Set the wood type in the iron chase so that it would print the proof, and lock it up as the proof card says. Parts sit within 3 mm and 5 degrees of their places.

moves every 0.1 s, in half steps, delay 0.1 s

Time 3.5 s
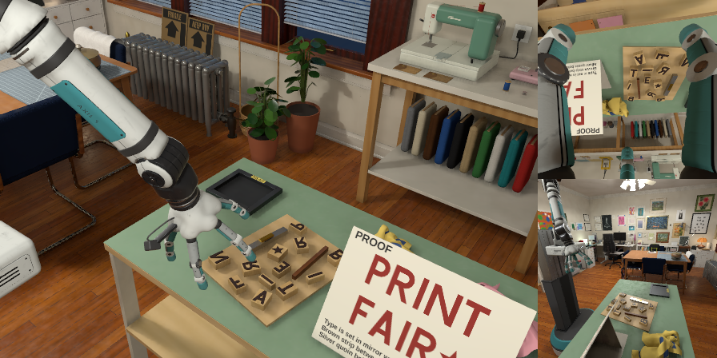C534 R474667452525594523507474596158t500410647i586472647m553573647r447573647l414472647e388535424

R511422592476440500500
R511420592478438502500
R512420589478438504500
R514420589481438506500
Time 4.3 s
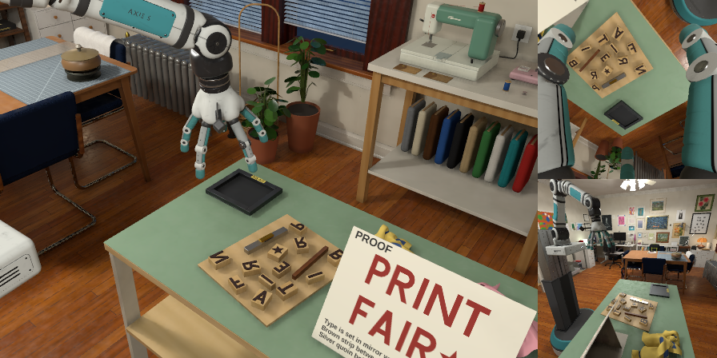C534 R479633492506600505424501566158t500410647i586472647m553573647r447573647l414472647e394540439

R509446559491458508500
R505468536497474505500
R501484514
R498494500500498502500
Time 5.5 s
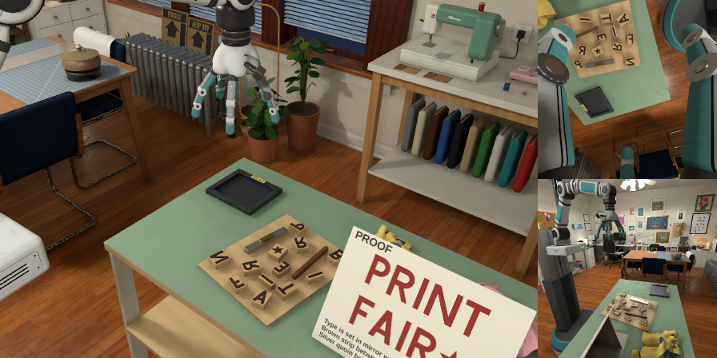C534 R489622506500600500409500542158t500410647i586472647m553573647r447573647l414472647e410544449

B542476490
B544474490
B544474490
B542476490
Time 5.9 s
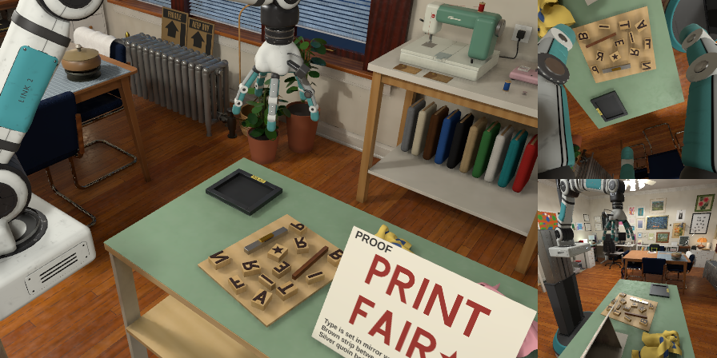C534 R512622511499600500411500545158t500410647i586472647m553573647r447573647l414472647e431544456

B538478490
B532482492
B525486494
B516491496
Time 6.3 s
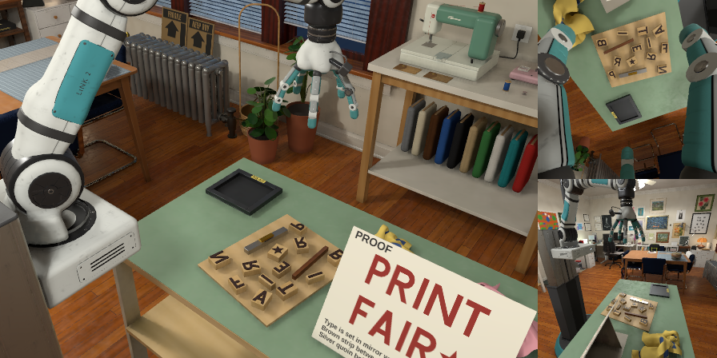C534 R532623514499600500412499547158t500410647i586472647m553573647r447573647l414472647e447544461

hold
hold
hold
hold
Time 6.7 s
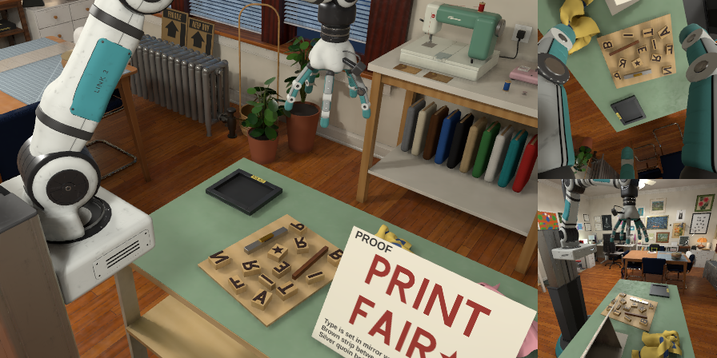C534 R534622514499600500412500548158t500410647i586472647m553573647r447573647l414472647e448544461

hold
hold
hold
hold
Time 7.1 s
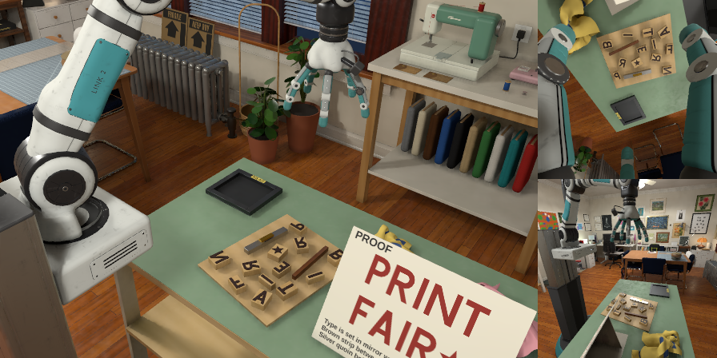C534 R534622515499600500412500548158t500410647i586472647m553573647r447573647l414472647e449544462

hold
R498504498
R500514498e502516502
R500524498e502528502
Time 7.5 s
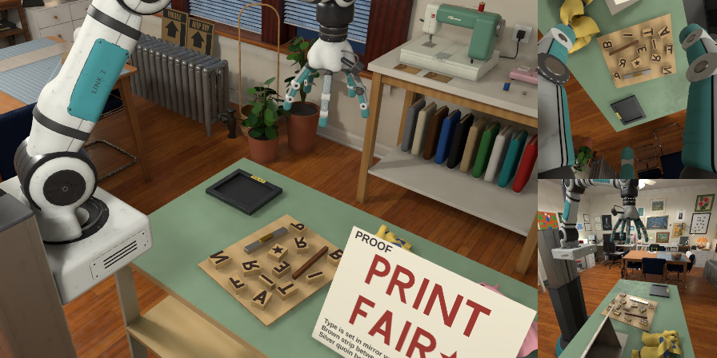C534 R534623515499600500412500548158t500410647i586472647m553573647r447573647l414472647e449545462

R500530498e500538502
R498538498e500540502
R497548496e502542502
R497548496e502542502
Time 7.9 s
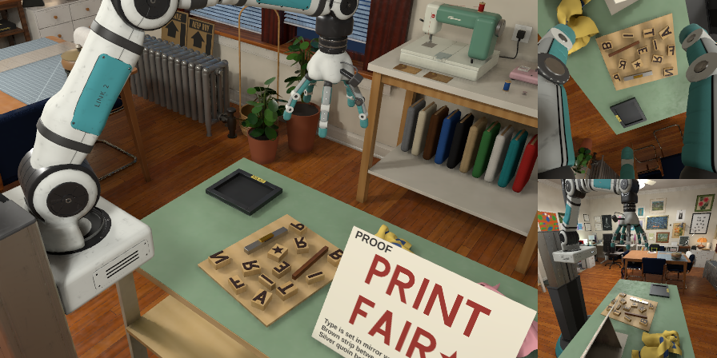C534 R534631515499600500412500548158t500410647i586472647m553573647r447573647l414472647e449553462

R500542498e502542502
R500538498e502542502
R498538498e500542502
R497540496e500542500
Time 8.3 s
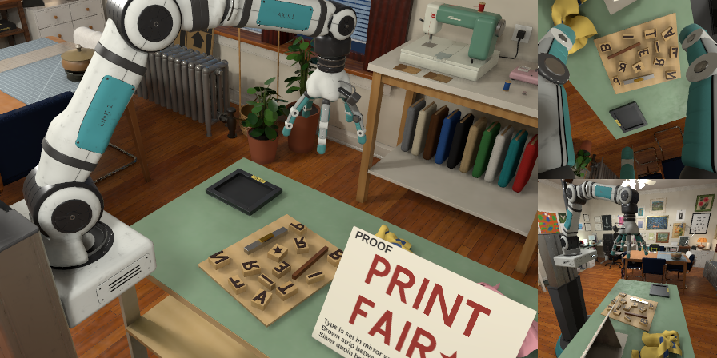C534 R534641515499600500412500548158t500410647i586472647m553573647r447573647l414472647e449562462

R497540496e502542502
R500538498e502542502
R500536498e502542502
R498538498e500542502
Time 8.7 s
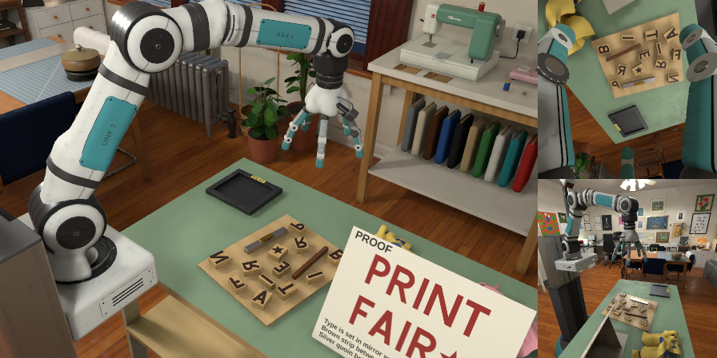C534 R534650515499600500412500548158t500410647i586472647m553573647r447573647l414472647e449571462

R498542498e500542502
R500538498e502542502
R500538498e502542502
R499540496e500542500
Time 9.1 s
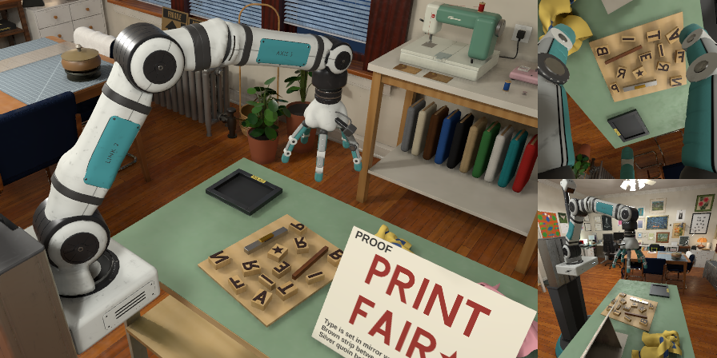C534 R534659515499600500412500548158t500410647i586472647m553573647r447573647l414472647e449580462

R497540496e500542500
R498540498e500542502
R498538498e502542502
R500538498e502542502
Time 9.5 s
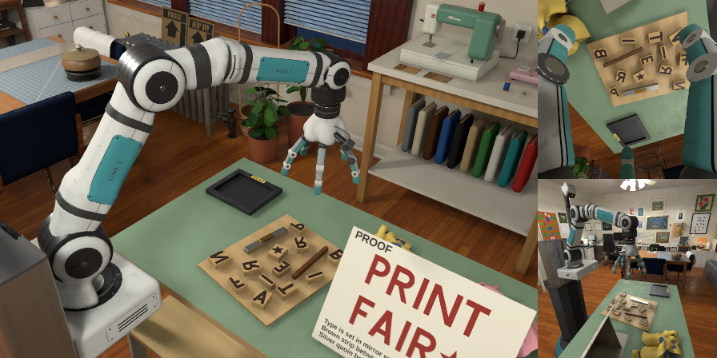C534 R534668515499600500412500548158t500410647i586472647m553573647r447573647l414472647e449590462

R500538498e502542502
R500540498e502542502
R498536498e500542500
R498528498e500542500
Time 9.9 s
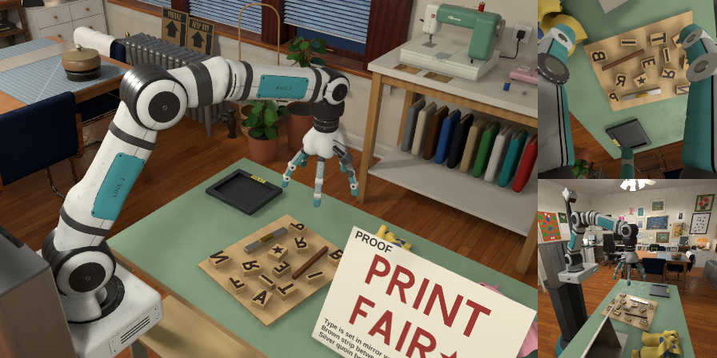C534 R534677515499600500412500548158t500410647i586472647m553573647r447573647l414472647e449599462

R498516498e500530500
R500506498e500514500
hold
hold
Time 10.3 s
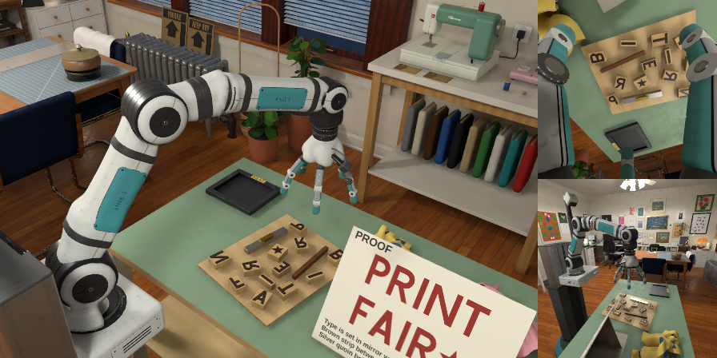C534 R534681515499600500412500548158t500410647i586472647m553573647r447573647l414472647e449602462

Rt500502500i504499498m499499500r501499500l496499498
Rt500504501i512496494m496495502r504495502l488496494
Rt500512504i513496493m491488505r509488505l487496493
Rt500513503i513496492m491487504r509487504l487496492
Rt500510503i510497493m491487504r509487504l490497493
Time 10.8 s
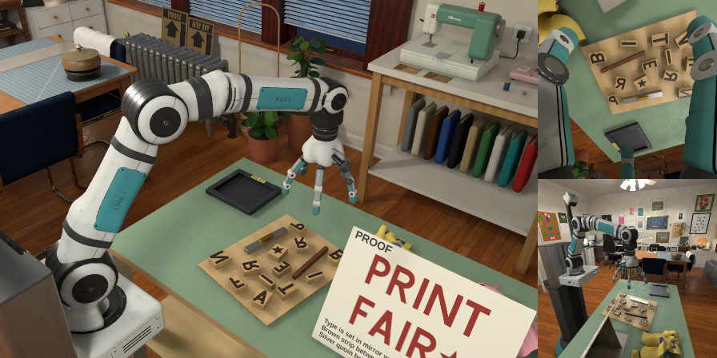C534 R534681515499600500412500548147t500418649i596469641m548566650r452566650l404469641e449602462

Rt500507501i510497493m491487503r509487503l490497493
Rt500506501i510497492m491487502r509487502l490497492
Ri508497493m491487501r509487501l492497493
Rt500505499m491487500r509487500
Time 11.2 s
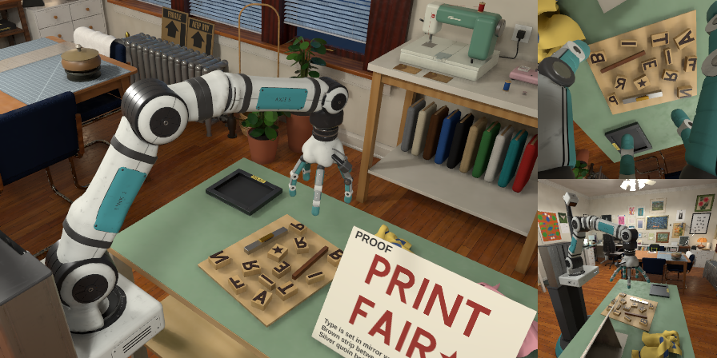C534 R534681515499600500412500548115t500428651i608465633m537550653r463550653l392465633e449602462

Rt500505499m491487499r509487499
Rt500507499m491488499r509488499
Rt500510499m491488498r509488498
Rt500511498m491488497r509488497
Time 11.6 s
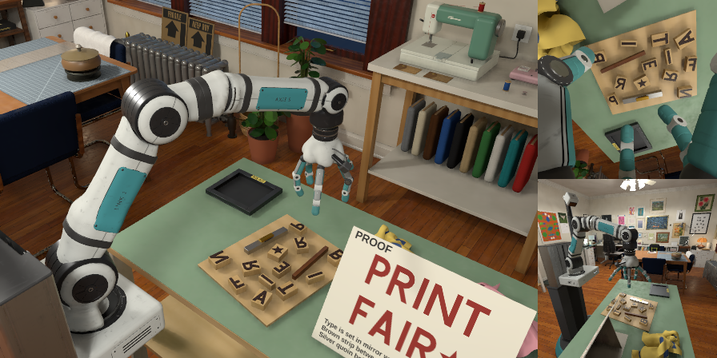C534 R534681515499600500412500548086t500435650i611464629m526536652r474536652l389464629e449602462

Rt500510497m493490497r507490497
R499498496t500508497m494493497r506493497
Rm496495497r504495497
hold
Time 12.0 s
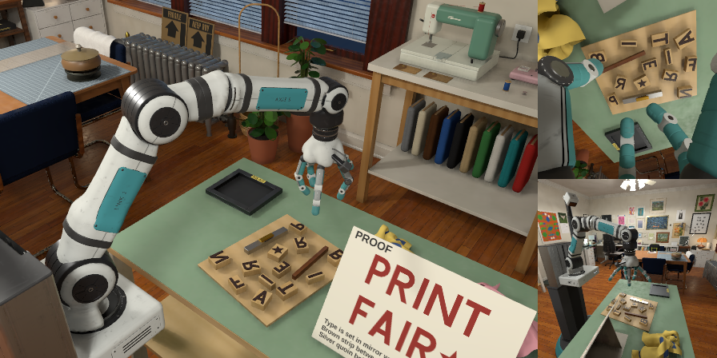C534 R534681515499600500412500548059t500448647i611464629m518524649r482524649l389464629e449602462

hold
R496512509500502500500m499499499r501499499
R493530526498504498500
R487560551495508497500
